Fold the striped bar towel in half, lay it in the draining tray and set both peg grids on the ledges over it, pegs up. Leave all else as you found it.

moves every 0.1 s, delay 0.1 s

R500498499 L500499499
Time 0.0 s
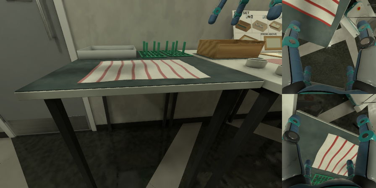C528 R559492323500600500404500527126t500427623i572500623m500572623r428500623e601468272 L455472323500600500596500473126t500573623i573500623m500427623r427500623e393452306 E516529

R500497499 L500497499
R499493499e500495499 L499493499e500495499
R499488499e499490499 L499488498e499490499
R500483499e499485498 L500484498e499485498
R500480498e499482498 L500480499e500482498
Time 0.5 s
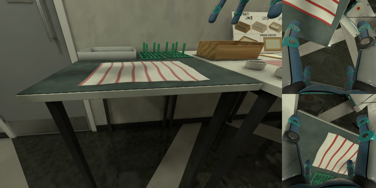C528 R559492323500600500404500527126t500427623i572500623m500572623r428500623e600468272 L455472323500600500596500473126t500573623i573500623m500427623r427500623e393451306 E516529

R500477499e498480499 L500476499e501481499
R499473499e497478499 L500473499e502478499
R499476499e498479499 L500477499e500480499
R500478499e499479498 L500478499e500480499
R500479499e499479498 L500478499e499479498
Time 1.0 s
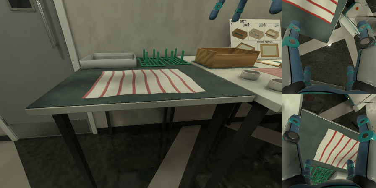C528 R559490323500600500404500527126t500427623i572500623m500572623r428500623e599468271 L455471323500600500596500473126t500573623i573500623m500427623r427500623e394452305 E516529

R500478499e499480499 L500478499e500479498
R500480499e499483499 L499481499e500483499
R500481499e499484499 L499482499e499484499
R500481499e499483499 L500481499e500482499
R500482499e499483499 L500481499e500483499
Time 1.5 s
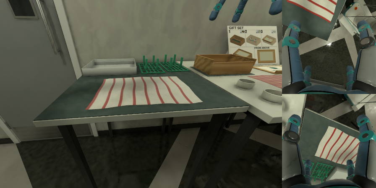C528 R559490323500600500404500527126t500427623i572500623m500572623r428500623e599468271 L455471323500600500596500473126t500573623i573500623m500427623r427500623e394452305 E516529

R499483499e500484499 L500482499e500484500
R499481499e499482499 L500481499e499482500
R499477499e500478499 L500477499e499478499
R500476499e500477499 L500476498e500478499
R500477499e500480499 L500478499e500480499
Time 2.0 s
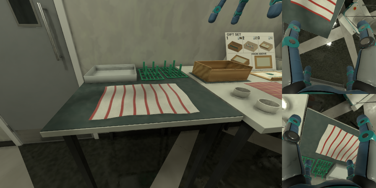C528 R559491323500600500404500527126t500427623i572500623m500572623r428500623e598468270 L455471323500600500596500473126t500573623i573500623m500427623r427500623e394451304 E516529

R500480499e500483500 L499480499e500482499
R500482499e500484500 L499482499e499484500
R500479499e500481500 L500479499e500481500
R500478499e500479500 L500478499e500479500
R500476499e500478500 L500476499e500478500
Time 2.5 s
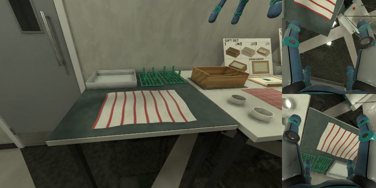C528 R559491323500600500404500527126t500427623i572500623m500572623r428500623e598469270 L455472323500600500596500473126t500573623i573500623m500427623r427500623e394453304 E516529

R499476499e500478500 L500476499e500478500
R499476499e500477500 L500476499e500477499
R500478499e500480500 L499478499e500480499
R500481499e500483500 L499481499e500483500
R500483499e500484500 L500483499e499483500
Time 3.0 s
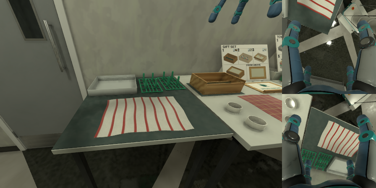C528 R559491323500600500404500527126t500427623i572500623m500572623r428500623e598468270 L455471323500600500596500473126t500573623i573500623m500427623r427500623e394452304 E516529

R500486499e501485499 L500486499e498484500
R500490499 L500490498
hold
hold
hold
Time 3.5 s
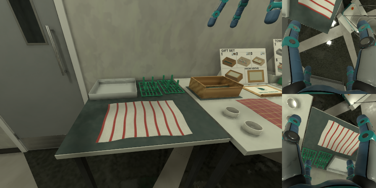C528 R559493323500600500404500527126t500427623i572500623m500572623r428500623e598469270 L455473323500600500596500473126t500573623i573500623m500427623r427500623e394453304 E516529

hold
hold
E495509
E481532
E463563
E449587
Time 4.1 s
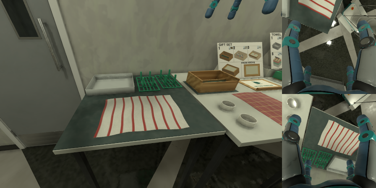C532 R555491326500600500403500523126t500427623i572500623m500572623r428500623e596467274 L452472322500600500597500477126t500573623i573500623m500427623r427500623e391451300 E514533

E446593
E456576
hold
hold
hold
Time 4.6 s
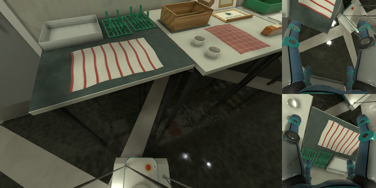C555 R532483340500600500400500501126t500427623i572500623m500572623r428500623e583459299 L432463313500600500600500499126t500573623i573500623m500427623r427500623e377443279 E500555

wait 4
Li501500500r499500500
Li506500497r494500497
Li512500494r488500494
Li515500491r485500491
Li514500491r486500491
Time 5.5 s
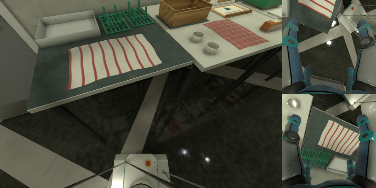C556 R531483341500600500400500500126t500427623i572500623m500572623r428500623e583459300 L431463313500600500600500500126t500573623i578500621m500427623r422500621e377443278 E500556

Li511500492r489500492
Li508500494r492500494
Li506500495r494500495
hold
Ri501500500r499500500
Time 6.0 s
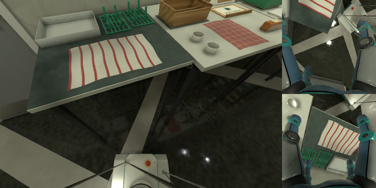C556 R531483341500600500400500500126t500427623i572500623m500572623r428500623e583459300 L431463313500600500600500500126t500573623i594500610m500427623r406500610e377443278 E500556

Ri506500497r494500497
Ri512500494r488500494
Ri515500491r485500491
Ri515500491r485500491
Ri512500491r488500491
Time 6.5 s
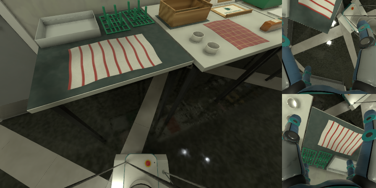C556 R531483341500600500400500500126t500427623i585500617m500572623r415500617e583459300 L431463313500600500600500500126t500573623i596500608m500427623r404500608e377443278 E500556

Ri509500493r491500493
hold
hold
Ri503500497r497500497 L500499499
R500503499e500505500 L500504499e499504499
R500511499i503500497r497500497e500513500 L500511499e499512500
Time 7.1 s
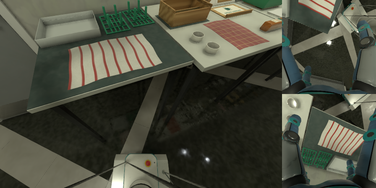C556 R531483341500600500400500500126t500427623i594500610m500572623r406500610e583459300 L431463313500600500600500500126t500573623i596500608m500427623r404500608e377442278 E500556

R500519499e501519500 L499518499e499518500
R500521499e501521500 L500521499e499520499
R500522498e501522500 L500522499e499522500
R500516498e500518500 L500516499e500519500
R500516499e500518500 L500516499e500519500
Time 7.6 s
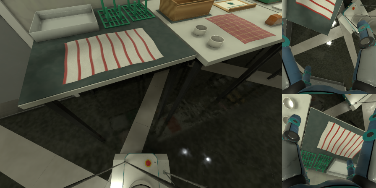C556 R531486341500600500400500500126t500427623i594500610m500572623r406500610e583460300 L431466313500600500600500500126t500573623i596500608m500427623r404500608e376443278 E500556

R500519499e500521500 L500519499e500521500
R500520499e500522500 L500520499e500522500
R500520499e500522501 L500520499e500522500
R500520499e500522501 L500520498e500523500
R500517499e500521501 L500517498e500521501
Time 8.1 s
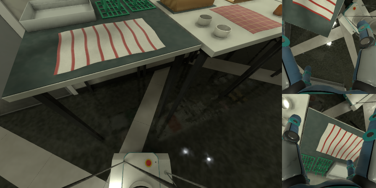C556 R531485341500600500400500500126t500427623i594500610m500572623r406500610e583459300 L431465313500600500600500500126t500573623i596500608m500427623r404500608e376442278 E500556

R500510499e499515501 L500510499e501516501
L500503499
hold
hold
hold
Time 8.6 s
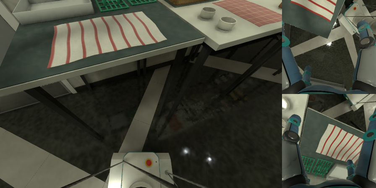C556 R531483341500600500400500500126t500427623i594500610m500572623r406500610e583459301 L431463313500600500600500500126t500573623i596500608m500427623r404500608e377442278 E500556

hold
B501500500
B510500500
B525500500
B539500501
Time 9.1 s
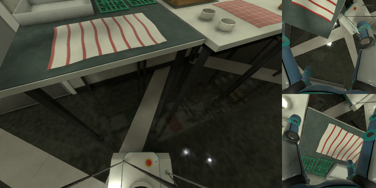C555 R531483341500600500400500500126t500427623i594500610m500572623r406500610e583459301 L431463313500600500600500500126t500573623i596500608m500427623r404500608e377443278 E500556

B548500501
B552500502
B552500502
R500497497 B545500502
B533500502
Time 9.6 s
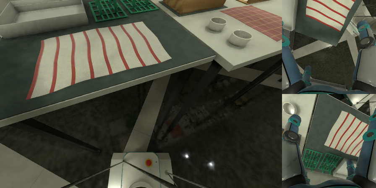C556 R531483341500600500400500500126t500427623i594500610m500572623r406500610e583459298 L431463313500600500600500500126t500573623i596500608m500427623r404500608e377442275 E500556

B517500501
hold
hold
hold
hold
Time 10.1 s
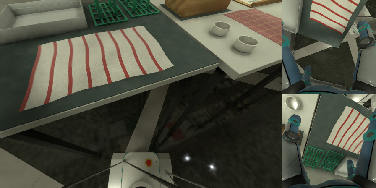C555 R531483341500600500400500500126t500427623i594500610m500572623r406500610e583459301 L431463313500600500600500500126t500573623i596500608m500427623r404500608e377443279 E500556

hold
hold
hold
hold
hold
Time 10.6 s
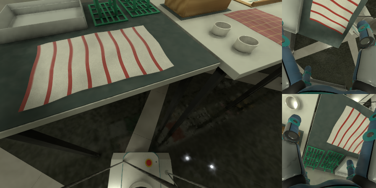C556 R531483341500600500400500500126t500427623i594500610m500572623r406500610e583459301 L431463313500600500600500500126t500573623i596500608m500427623r404500608e377443278 E500556

R495500495500499500500t500501500i502500498r498500498 L502502503500499500500m500501500 B500500500
R490501490501498500500t500502500m500498500e500498500 L504505506501498500500t500498500m500502500e502498501
R485504487501496500500t500507502i501500499m500490503r499500499e500495500 L506509511501496500500t500493502i499500501m500510503r501500501e503495501
R481506485501495500500t500503500i502500498m500497500r498500498e499494500 L508512515501495500500t500497500i500500501m500503500r500500501e505494503
R475508481501494501500t500505501m500494502e495492500 L510518519501494500500t500495501m500508502e507494505
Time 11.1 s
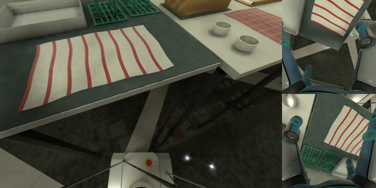C556 R526485337500600501400500496122t500432624i593500611m500568625r407500611e583458301 L433467317500600500600500504123t500569624i596500608m500432624r404500608e378441279 E500556

R470509477501493501500t500513502i500500499m500480503r500500499e493489501 L512522523502493500500t500486503i495500504m500521503r505500504e510495507
R468512475501493500500t500502499i503500497m500499498r497500497e489487501 L513525524502493501500t500497499i499500500m500502499r501500500
R467516474502493500500t500500498m500503497 L513527525502493500500i502500498m500497497r498500498
R467518475502492501500t500498498m500506497 L513529525502493500500t500503498m500494497
R467520475501493501500t500502499m500500498e481509502 L512531524502493500500t500498499m500499498
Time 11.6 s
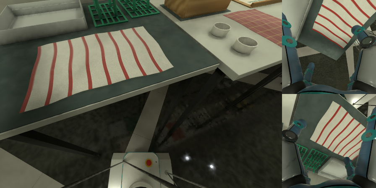C556 R509494325499600504401500483111t500437624i592500612m500562624r408500612e578454301 L439482330499600503599500517111t500563624i592500612m500439624r408500612e384442284 E500556

R469520477501494501500t500505500m500497500 L512532523502493500500t500495499m500503499
R472521478501494500500t500506500m500496500 L511532521502494500500t500494500m500504500
R474522480501494500500m500495500 L511531519502495500500m500505500
R476523481501495501500t500506500m500492500 L512531517502495500500t500493500m500505500
R478526483501496501500t500502500m500496500 L511532516502495500500t500499500m500505500
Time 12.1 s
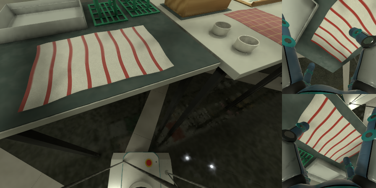C556 R493505313498600505404500472100t500444623i593500612m500557623r407500612e567459302 L446499343498600505596500528100t500557623i594500611m500443623r406500611e392451291 E500556

R480527486501496501500t500504500m500496500 L509532514501496500500t500495500m500505500
R482528488501497500500t500506500m500496500 L509534511501497501500t500494500m500505500
R484527490500498500500t500509500m500496500 L509535510t500491500m500505500
R485527492500499500500m500495500 L509535509501499500500m500505500
R486528493t500499500m500495500 L509534509t500501500m500505500
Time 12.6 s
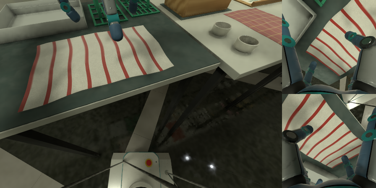C556 R483521307497600506406499466084t500453623i593500612m500551623r407500612e558468301 L451518350497600506594501534083t500547623i594500611m500451623r406500611e400460296 E500556

R487530494t500498500m500495500 L508534508t500501500m500504500
R489532495t500499500m500496500 L507535506t500500499
R491531496t500503500 L506533505t500497500
R493529497i503500497m500493500r497500497 L506530504t500495500i501500499m500510499r499500499
R495525497t500512499i501500499m500482497r499500499 L505526502t500489499i499500501m500518497r501500501
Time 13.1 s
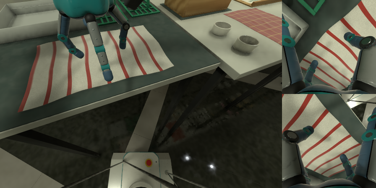C556 R477538305498600506406500466078t500454623i593500612m500545623r407500612e551477298 L455537354497600506594501534077t500546623i594500611m500455623r406500610e407471298 E500556

R497521497t500501500i502500498m500501500r498500498 L505522500t500499500i503500497m500499500r497500497
R498515499i504500496r496500496 L503517500t500503500i503500497r497500497
R498510499 L501511499
R498505500 L500505499i503500497r497500497
hold
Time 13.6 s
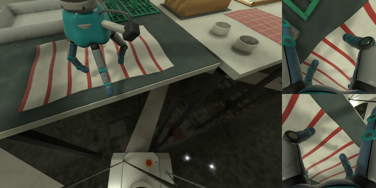C556 R476547304497600506406500466074t500456623i592500612m500544623r408500612e548483296 L456548354497600507594500534074t500544623i593500611m500457623r407500611e411477298 E500556

R500499499
Lm500499500
hold
hold
R500498499 L500497499
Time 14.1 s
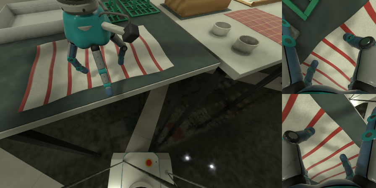C556 R475548304497600506406500466076t500456623i592500612m500545623r408500612e548484296 L456548355497600507594500534076t500545623i593500611m500456623r407500611e411478298 E500556

R500497498 L500497498
hold
hold
hold
R500500500t500503500i504500497m500496500r496500497 L500500499t500499500i502500498m500501500r498500498
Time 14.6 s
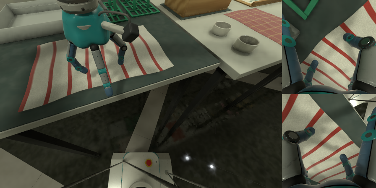C556 R475547304497600506406500466076t500456623i592500612m500545623r408500612e548483296 L456547354497600507594500534076t500545623i593500611m500455623r407500611e411477298 E500556

R500501500t500508499i502500498m500489499r498500498 L500501499499500499500t500497500i503500497m500503500r497500497
R501503499499499500500t500504499i503500497m500495499r497500497 L501503499t500494499i502500498m500509499r498500498
R501504500t500511498i499500500m500485497r501500500 L501503500499500500500t500497500i503500497m500503500r497500497
R501504500499500499500t500499500i502500498m500502500r498500498 L500503500499500500500t500494499m500508499
R501504500499500499500t500499501m500503501 L500503499t500490499i499500500m500513498r501500500
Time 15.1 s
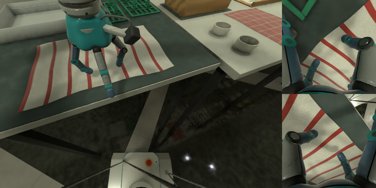C556 R476549305498600505406499465055t500465622i594500610m500533622r406500610e548484295 L457549354498600505594500534066t500540623i593500612m500461623r407500612e412478298 E500556

R500503499499500500500 L500504499499500499500t500498500i504500497m500503500r497500497
R500502499499500500500 L500503499t500503501i503500497m500496501r497500497
Li504500497r496500497
L500499499i503500497
L500499499
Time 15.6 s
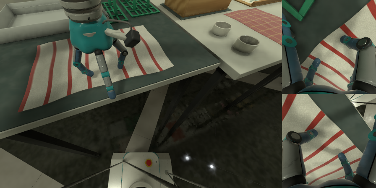C556 R476551305498600503406500466063t500462623i596500609m500539623r404500609e548485295 L457551354499600504594500534062t500538623i592500612m500463623r408500612e413480298 E500556

Li503500497r497500497
Lr497500497
hold
R500499500 L500499499
R500500500 L500500499
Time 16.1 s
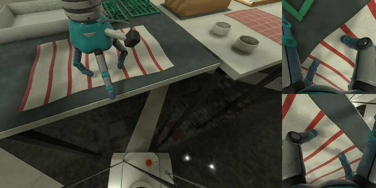C556 R476551305498600503406500466063t500462623i596500609m500539623r404500609e548485295 L457551354499600504594500534064t500539623i592500612m500462623r406500611e413480298 E500556

R500502499 L500502499
R500502499 L500502499
R500501499 L500502499
R500501499 L500501500
R500502499 L500501500
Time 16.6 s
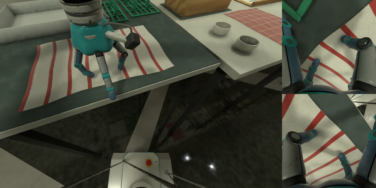C556 R476552305498600503406500466063t500462623i596500609m500539623r404500609e547486295 L457553354499600504594500534064t500539623i592500612m500462623r406500611e413481298 E500556

R500502499 L500502500
R500502499 L499502499500500500500
R500502500
L499501500m500500501
hold
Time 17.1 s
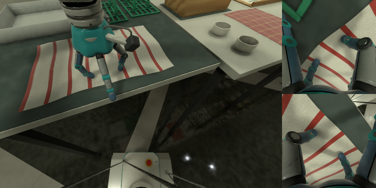C556 R476553305498600503406499466064t500461623i596500609m500538623r404500609e547487295 L457553355498600504594500534064t500539623i592500612m500461623r406500611e414481298 E500556

hold
R501501500 L500502500
hold
hold
Lt500498500i504500496m500502501
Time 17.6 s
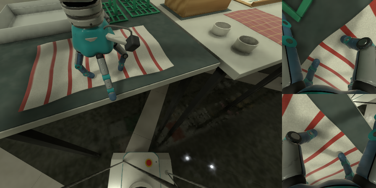C555 R476553305498600503406500466064t500461623i596500609m500539623r404500609e547487295 L457553355498600504594500534064t500538623i592500612m500461623r406500611e414481298 E500556

Rt500509498i499500501m500488498r501500501 L499502499500500500500t500492498i503500497m500512498r498500498
Rt500518495i497500503m500475493r503500503 Lt500483495i501500499m500525493r501500500
R500501499500500499500t500527490i495500504m500462484r505500504 Lt500473490i499500501m500538484r503500502
R500500499t500526489i495500504m500466483r505500504 Lt500474489i497500503m500535482r504500503
R500499499t500488505i503500498m500517506r497500498 L500498499500500500500t500486496i496500503m500516494r504500503
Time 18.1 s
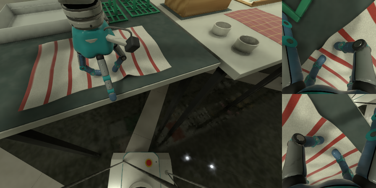C556 R476554305499600503406500465014t500483616i592500612m500511614r408500612e547487294 L457554354498600503594501534015t500517616i590500614m500489614r411500615e414481298 E500556

R500498499m500528512 L500498499t500499504i495500503m500498506r503500502
R500499499 Lt500501504
Rt500489502 Lt500497502i496500502m500500504
Rt500490502m500508502 Lt500493499i495500503m500507499
Rt500490501m500508502 Lt500492499i494500503m500510497
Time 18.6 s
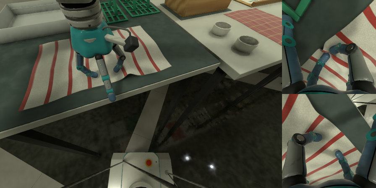C556 R475553305499600504406500465043t500472622i596500609m500528622r404500609e547487294 L457554354498600503594501534002t500510618i584500618m500494616r415500617e414481298 E500556

Rt500490501m500509502 Lt500492499i494500503m500509497
Rt500491501m500510502 Lt500494499m500506498
Rm500510503 Lt500497500i496500502m500504499
Rt500502501m500501502 Lt500492496i499500500m500512494r498500498
Rm500499502 L500501499t500484490i501500500m500523483r497500498
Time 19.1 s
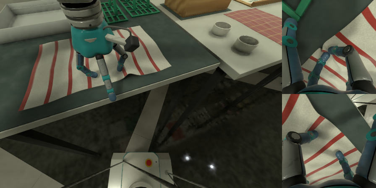C556 R476553305499600504406500465052t500464622i596500609m500530622r404500609e547487294 L457554354498600503594501534000t500507620i578500621m500494620r416500618e414481298 E500556

Rt500504501m500499501 Lt500479484i501500500m500529474
Rt500505500 L500502500i499500501r498500499
Rm500497501 Lm500530474
Rt500505499m500495499
R500501499t500517494i497500502m500478491r503500502
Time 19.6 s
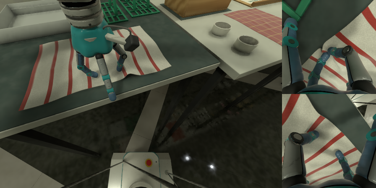C555 R476553305499600504406500465049t500466624i596500609m500529623r404500609e547487295 L457554354498600503594501534000t500506620i578500621m500494620r415500617e414481298 E500556

Rt500527488i495500504m500465480r505500504 Lr501500500
R500501500t500528486i495500504m500465477r505500504
Rt500518491i495500504m500478486r505500504
R500500500t500489508i504500497m500521513r496500497 L500501499r504500502
R500499500t500488508m500522513 L500499500r506500503
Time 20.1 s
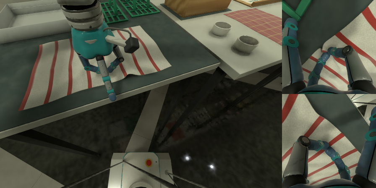C556 R476554305499600503406500466000t500490615i590500613m500499609r410500613e547487294 L457554354498600503594501534000t500506620i578500621m500494620r416500618e414481298 E500556

Rt500488507m500523512 Lr506500503
Ri502500498r498500498 Lr506500503
Rt500492504m500508504 Lr506500503
Rt500492503m500508503 Lm500529473
R501499500t500493503i502500498m500507504r498500498 L500499499
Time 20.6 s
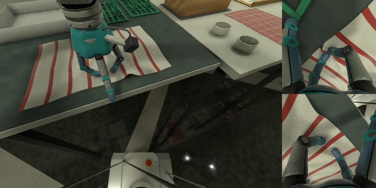C556 R475554305499600504406500465023t500482621i595500610m500518621r405500610e547487294 L457554354498600503594501534000t500506620i578500621m500494620r419500619e414481298 E500556

R502499500t500493503 L500497499
R502498499t500492502m500509503 L500495499
R501496499m500509503 L500492500
R500495499t500492501m500511502 L500490499
R499494499t500498500m500509501 L500489498
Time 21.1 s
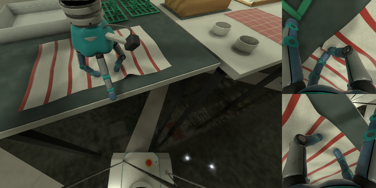C556 R476553305499600503406500466038t500473624i594500610m500525624r406500610e547486294 L457552354498600503594501534000t500506620i577500621m500494620r424500621e414480298 E500556

R500494499t500495499m500508499 L500489498
R501494499t500495499 L501489499
R501495499 L501489499
R501495498t500489500m500510499 L500490499
R501496498t500493500m500506499 L499491499
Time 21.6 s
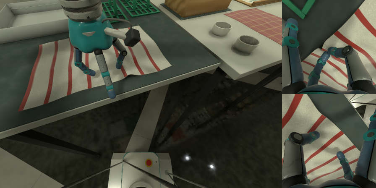C556 R476550304499600503406500466055t500466623i595500610m500534624r405500610e548485295 L457547354498600503594501534000t500506620i577500621m500494620r424500622e412477298 E500556

R501496498t500487500m500513499 L500490499
Rt500495500m500505500 L501491499
R501497499t500489500m500511500 L500493499500500499500
Rt500491500m500510500
R500498499t500492500
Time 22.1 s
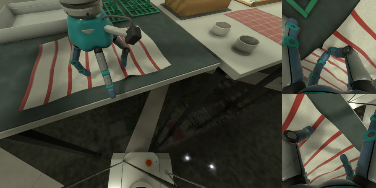C556 R477549304499600503406500466083t500451623i595500610m500548623r405500610e548485295 L457543354499600503594500534000t500506620i577500621m500494620r424500622e411475298 E500556

hold
hold
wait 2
Rt500496500m500504500
R500499498
hold
